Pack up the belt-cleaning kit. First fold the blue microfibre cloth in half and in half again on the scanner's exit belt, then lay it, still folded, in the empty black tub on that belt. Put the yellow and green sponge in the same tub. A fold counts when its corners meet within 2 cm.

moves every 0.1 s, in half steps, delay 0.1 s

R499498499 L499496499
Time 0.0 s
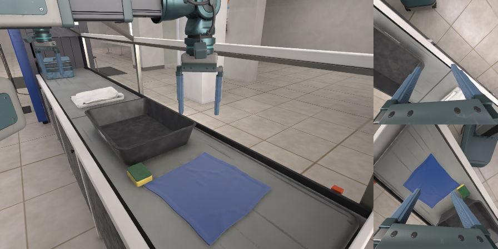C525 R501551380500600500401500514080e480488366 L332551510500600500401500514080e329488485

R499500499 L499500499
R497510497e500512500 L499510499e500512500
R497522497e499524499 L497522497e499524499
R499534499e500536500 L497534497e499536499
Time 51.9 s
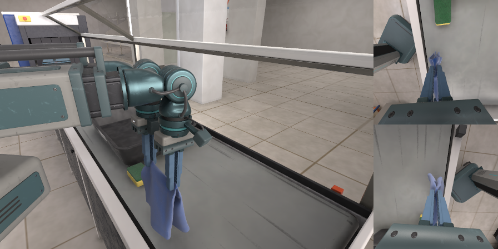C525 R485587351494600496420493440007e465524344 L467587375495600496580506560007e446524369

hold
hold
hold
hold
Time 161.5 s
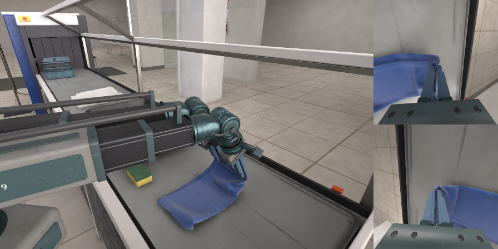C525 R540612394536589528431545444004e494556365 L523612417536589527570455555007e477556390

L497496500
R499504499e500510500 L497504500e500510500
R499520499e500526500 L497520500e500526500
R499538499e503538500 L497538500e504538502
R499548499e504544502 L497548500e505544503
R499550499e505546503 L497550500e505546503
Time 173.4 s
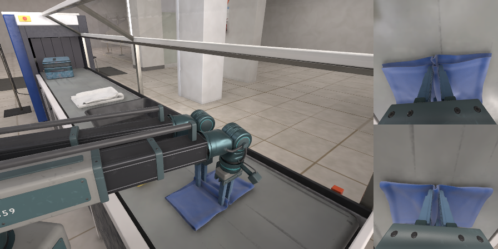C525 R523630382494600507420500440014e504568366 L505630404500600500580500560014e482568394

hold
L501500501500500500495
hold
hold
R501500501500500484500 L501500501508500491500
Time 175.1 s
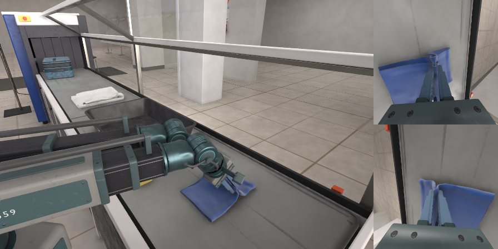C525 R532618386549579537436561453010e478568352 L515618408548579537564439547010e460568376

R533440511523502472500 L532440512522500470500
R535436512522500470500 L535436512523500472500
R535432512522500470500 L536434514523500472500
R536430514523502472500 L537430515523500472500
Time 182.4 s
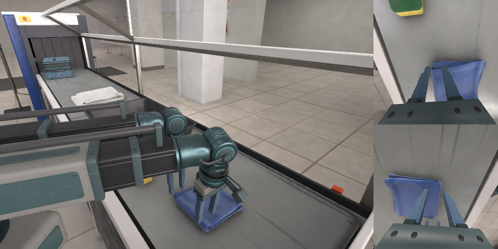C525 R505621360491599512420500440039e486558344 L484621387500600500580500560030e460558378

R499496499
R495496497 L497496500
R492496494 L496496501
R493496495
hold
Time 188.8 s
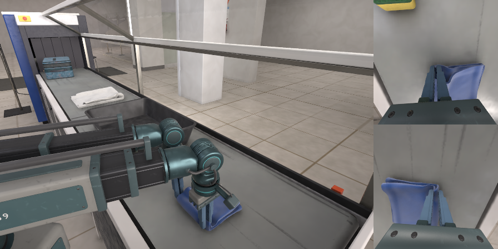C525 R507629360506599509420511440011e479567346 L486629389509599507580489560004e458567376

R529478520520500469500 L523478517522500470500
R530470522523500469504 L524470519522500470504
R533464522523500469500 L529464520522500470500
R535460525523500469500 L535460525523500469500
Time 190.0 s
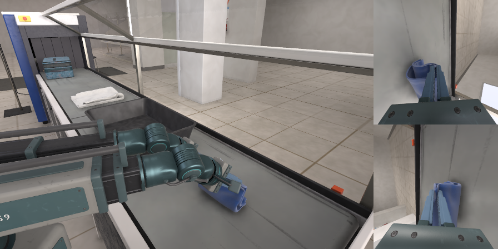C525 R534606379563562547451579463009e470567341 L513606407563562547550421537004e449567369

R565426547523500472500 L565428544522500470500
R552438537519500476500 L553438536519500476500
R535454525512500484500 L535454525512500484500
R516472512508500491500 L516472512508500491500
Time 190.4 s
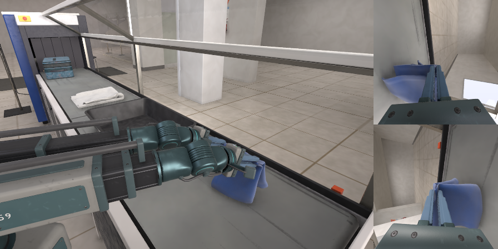C525 R547593388573541555467591476009e478567345 L526593416573541555533409524004e457567373

hold
hold
hold
R499496499
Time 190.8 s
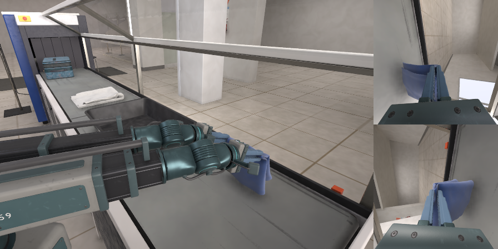C525 R549590390574536556471593479009e479567346 L529590418575536556529407521004e458567374

hold
hold
hold
hold
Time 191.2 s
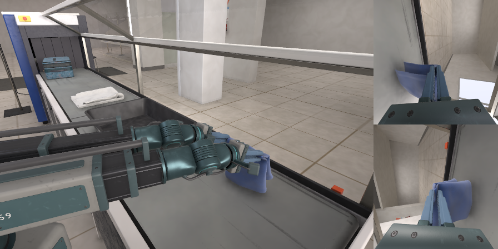C525 R550590390574536556470593479009e479567346 L529590418575536556529407521004e458567374

hold
hold
hold
hold
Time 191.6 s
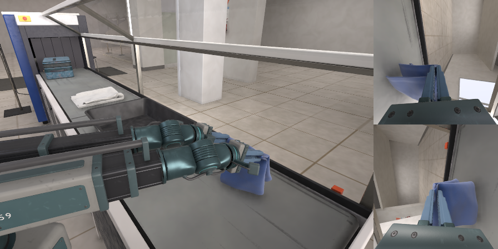C525 R550591390574537556470593479009e479567346 L529590418575536556529407521004e458567374

hold
hold
hold
hold
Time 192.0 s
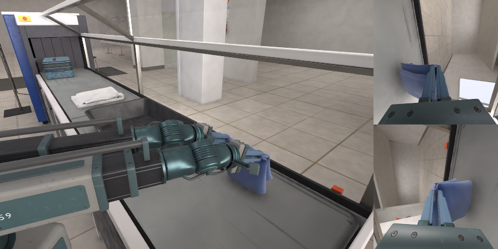C525 R550591390574537556470593479009e479567346 L529590418575536556529407521004e458567374

hold
hold
hold
hold
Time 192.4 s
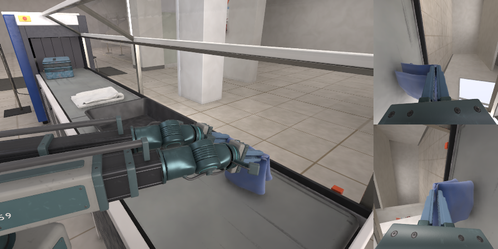C525 R550591390574537556470593479009e479567346 L529590418575536556529407521004e458567374

hold
hold
hold
hold
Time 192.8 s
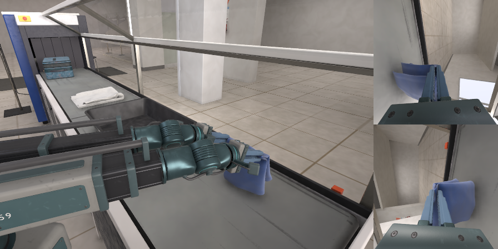C525 R550591390574537556470593479009e479567346 L529590418575536556529407521004e458567374

hold
hold
hold
hold
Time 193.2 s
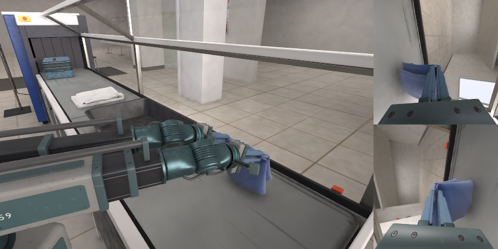C525 R550591390574537556470593479009e479567346 L529590418575536556529407521004e458567374

hold
hold
hold
hold
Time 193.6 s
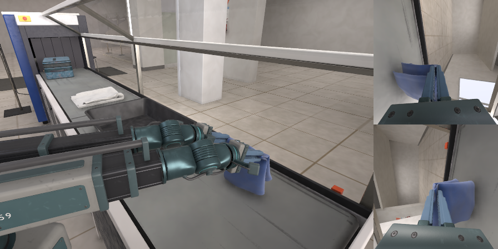C525 R550591390574537556470593479009e479567346 L529590418575536556529407521004e458567374

hold
hold
hold
hold
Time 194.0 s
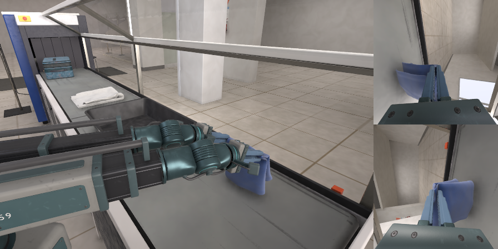C525 R550591390574537556470593479009e479567346 L529590418575536556529407521004e458567374

hold
hold
hold
hold
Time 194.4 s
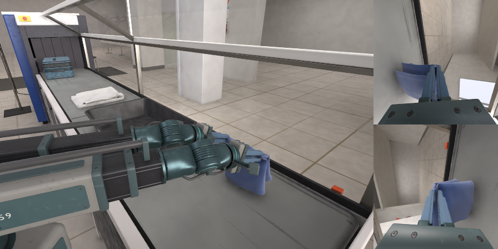C525 R550591390574537556470593479009e479567346 L529590418575536556529407521004e458567374

hold
hold
hold
hold
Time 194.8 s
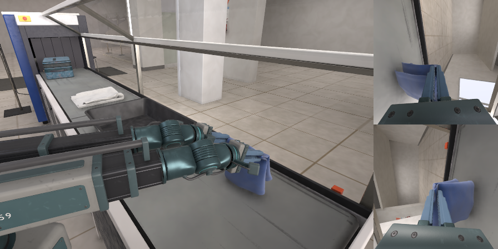C525 R550591390574537556470593479009e479567346 L529590418575536556529407521004e458567374

hold
hold
hold
hold
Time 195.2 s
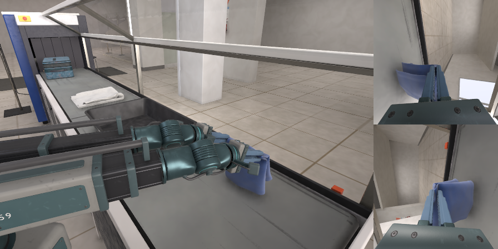C525 R550591390574537556470593479009e479567346 L529590418575536556529407521004e458567374

hold
R499494499 L499494499
R499486499e500492500 L499488499e503492500
R499474499e500480500 L499476499e503480500
R497462500e501466501 L497462500e501466501
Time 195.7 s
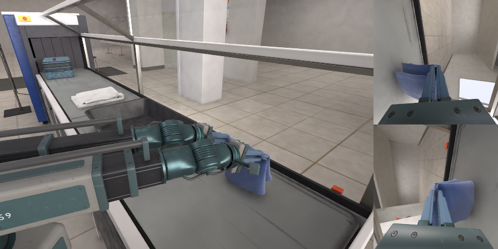C525 R550589390574536556471593479009e479565345 L529589417575536556529407521004e458565374

R497450500e500460500 L497452500e500460500
R497442500e499456499 L497442500e499456499
R499440499e499456499 L499440499e499456499
R499442499e500456500 L499442499e499456499
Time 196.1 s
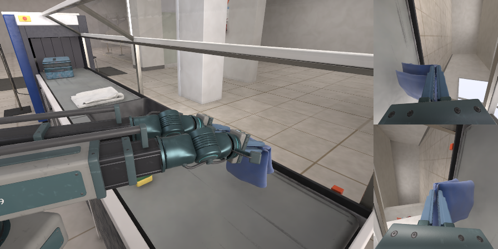C525 R550581390574536556471593479009e479558346 L529581418575536556529407521004e458558374

R499442499e500456500 L499442499e500456500
R497444500e500456500 L497446500e500456500
R497444500e500456500 L497444500e500456500
R497446500e500456500 L497446500e500456500
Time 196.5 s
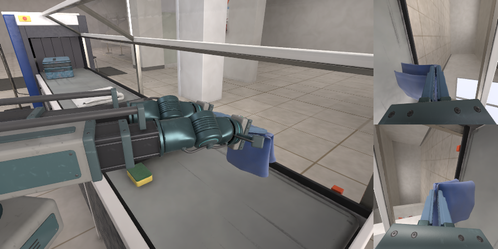C525 R550571390575535557472594480009e479548345 L529571417575535556528406520004e458548374

R499446499e500456500 L499446499e501456499
R499446499e500456500 L499446499e501456499
R499444499e500456500 L499444499e500456500
R497444500e500456500 L497446500e500456500
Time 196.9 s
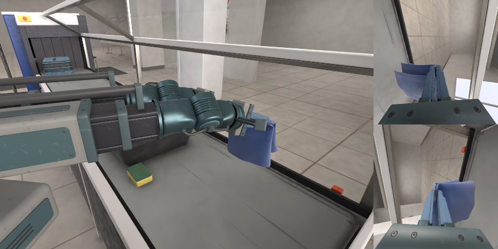C525 R550561390575535557472594480009e479538345 L529560417575535556528406520004e458538374

R497446500e500456500 L497446500e500456500
R497450500e501456501 L497450500e501456501
R499460499e504458502 L497460500e504458502
R499474499e504472502 L497474500e504472502
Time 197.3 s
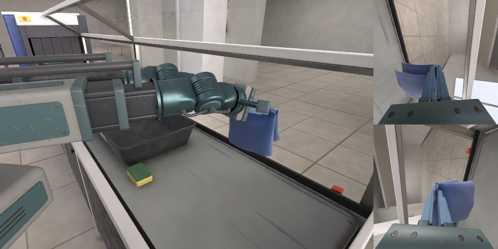C525 R550551390575535556471594479009e479528345 L529551417575535556528406520004e458528374

hold
hold
hold
R497494500
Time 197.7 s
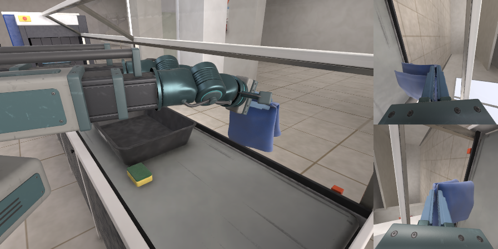C525 R550548390574537556470593479009e479525346 L529548418575536556529407521004e458525374

R495504497497500503500 L495506497496500504500
R488534492486500515500 L488534492488500516500
R481558487480500526500 L482558489480500526500
R481566485478500530500 L480568486478500530500
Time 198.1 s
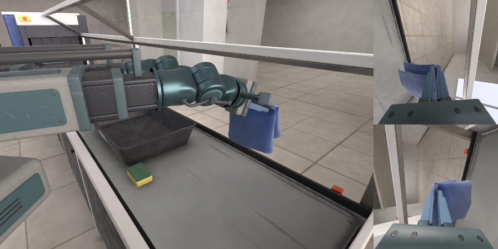C525 R548553389571545554464589473009e480525346 L527553417572545554536410526004e459525375

R480566483477500531500 L480566483477500531500
R478564484477500531500 L480564483477500531500
R478560484477500531500 L480560486477500531500
R480556486475500530500 L480556486477500531500
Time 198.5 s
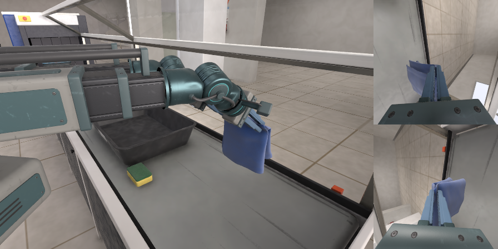C525 R545566386561565546448576461009e483525348 L524566414561565546552424538004e462525377

R480552486475500530500 L480552486477500531500
R480546486477500531500 L480546486477500531500
R478540484477500531500 L478540484475500530500
R478536484477500531500 L478536484475500530500
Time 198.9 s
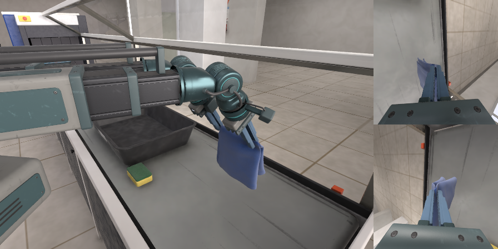C525 R541578383544583533433555450008e489525352 L520578411544583533567445550004e469525381

R478530484477500531500 L480530486477500531500
R481526485477500531500 L480526486478500530500
R482518486478500527500 L481518487480500529500
R485510489483500520500 L485510489484500522500
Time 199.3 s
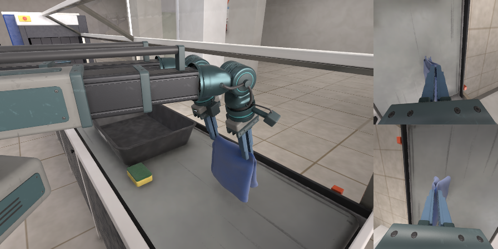C525 R537585380523596518424530443008e498525358 L516585408524595518577470557004e477525387

R488504492489500515500 L489504494491500514500
L493500495495500507500
hold
L497496500
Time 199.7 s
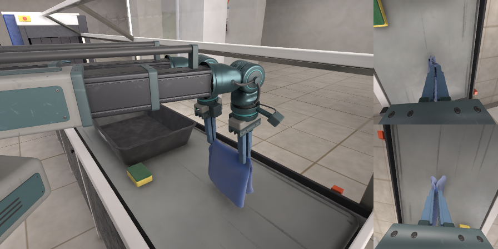C525 R535587379512599510421516441008e503525362 L514587406513599510579484559004e482525391

hold
hold
hold
hold
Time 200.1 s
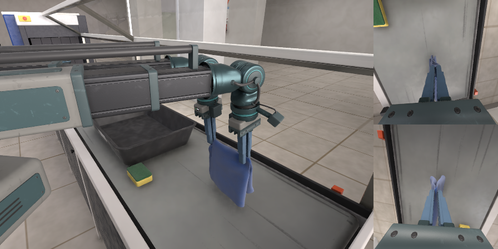C525 R535587379512599510421516441008e503525362 L514587406513599510579484559004e482525391

hold
hold
hold
hold
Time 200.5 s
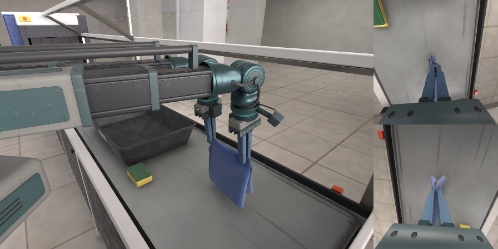C525 R535587379513599510421516441008e503525362 L514587406513599510579484559004e482525391

hold
hold
R473492497506500492500 L473492497505500493500
R447486494511500485500 L447486494511500485500
R431482491513500481500 L431482494514500480500
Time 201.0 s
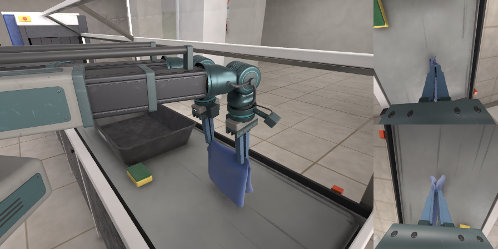C525 R530586378518597514422522441008e495525359 L509586406518598513578478558004e474525388

R438482493513500481500 L437482495514498482500
R454484496511500485500 L452486497511498485500
R468486497508500491500 L468486497508500491500
R483490499504500496500 L482492497
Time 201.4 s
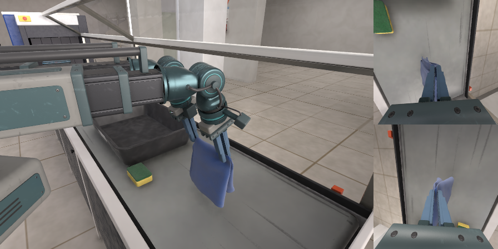C525 R519584377528594521425535444008e478525353 L498584405528594521575465556004e457525382

L493496498501500499500
hold
L500496500501500499500
hold
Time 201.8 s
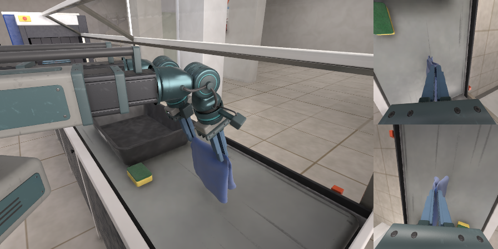C525 R519584377528593522425536444008e478525353 L498584405528593521575464556004e456525382

hold
R497494500 L497494500
R497484500e499488499 L497486500e500488500
R499468499e499474499 L497470500e500474500
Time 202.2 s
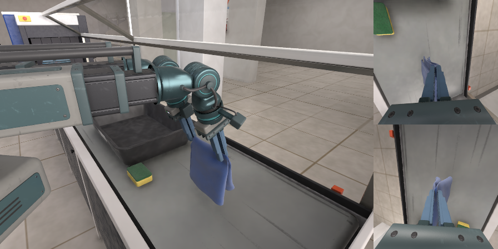C525 R519583377528593522425536444008e477524353 L498583405529593522575464556004e456524382

R499452499e497462497 L496454498e499462499
R499442499e495454497 L496442498e495454497
R497436497e492454494 L499438499e493454495
R497440497e493456495 L499440499e497456497
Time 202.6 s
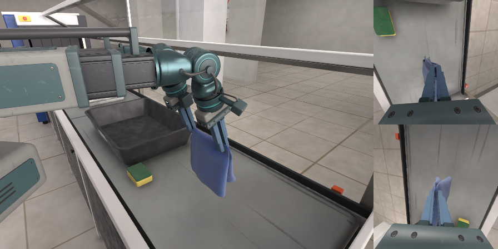C525 R519574377529593522425537444008e477517353 L497574405529593522574463556004e456517382

R497440500499500501500e496456498 L499440499e499456499
R499442501e500456500 L497442500e500456500
R499442499e500456500 L497442500e500456500
R499448499e504456502 L497448500e505456503
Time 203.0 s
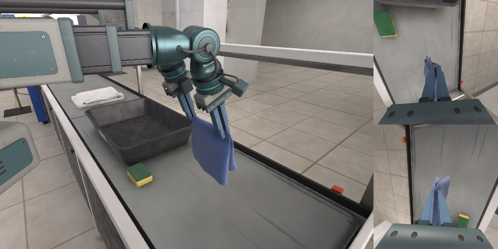C525 R519564377530593523426537444008e476507352 L497564405530593523574462556004e455507381

R499462499e507462505 L499462499e508462506
R497480500
R497494500
L497498500
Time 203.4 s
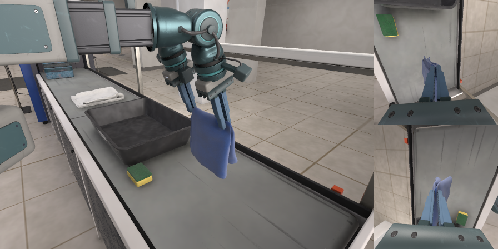C525 R518559377529593522425536444008e477500353 L498559405529593522575464556004e456500382

hold
hold
hold
R496494504 L494496505
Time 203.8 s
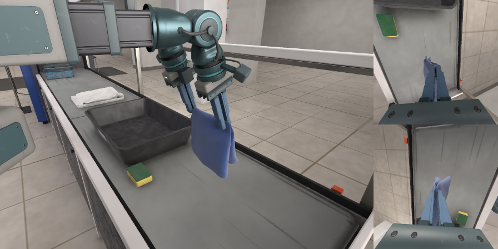C525 R518559377529593522425536444008e477500353 L498559405529593522575464556004e456500382

R475494532 L474496534
R451496565 L451496565
R438496581 L440496583
R440496583 L440496583
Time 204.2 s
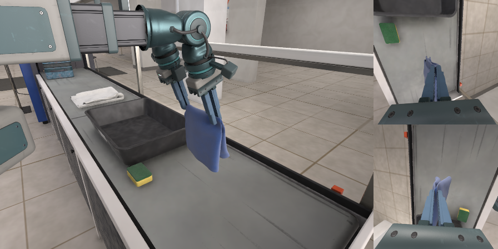C525 R510559389529593521425536444008e470500362 L489559417529593522575464556004e448500392

R443496580 L441496581
R443496580 L441496581
R441496581 L440496583
R440496583 L440496583
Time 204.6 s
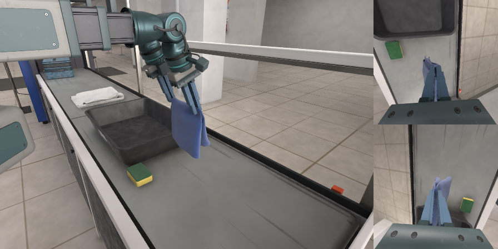C525 R500559404529593521425536444008e463500372 L479559432529593521575464556004e440500403

R441496581 L441496581
R440496580 L440496580
R440496580 L438496581
R440496580 L438496581
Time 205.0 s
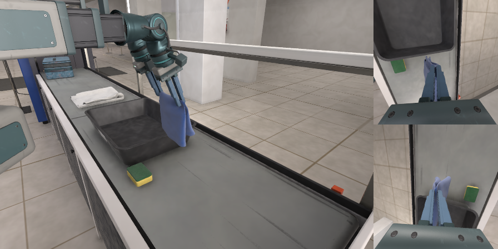C525 R487559422529593521425536444008e454500387 L466559450529593521575464556004e430500419

R441496581 L440496583
R441496581 L441496581
R440496580 L441496581
R441496579 L440496580
